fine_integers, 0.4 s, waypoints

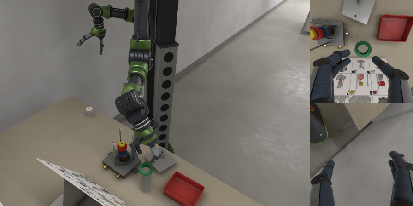R 270 -220 273, 52 0 -85, 85 0 52, 126, tips 0 -75 146, 12 74 147, -12 74 147. L 231 677 192, 1 1 -100, -51 86 1, 51, tips 0 34 146, 12 -34 147, -12 -33 147. Base. Camera 442 1222 882, -33 -73 -59, -92 38 4
26972,-21977,27256,19061,19122,5373,12610,0,-7486,14558,1151,7371,14671,-1151,7371,14671,23146,67742,19236,-8247,30233,120,5062,0,3414,14555,1152,-3391,14680,-1151,-3324,14678,0,0,0

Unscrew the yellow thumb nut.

26979,-21927,27252,19074,19138,5359,12610,0,-7483,14560,1151,7360,14675,-1152,7360,14675,25792,59209,21950,-9530,29863,65,3751,0,2754,14502,1151,-2714,14630,-1151,-2704,14627,18,11,0
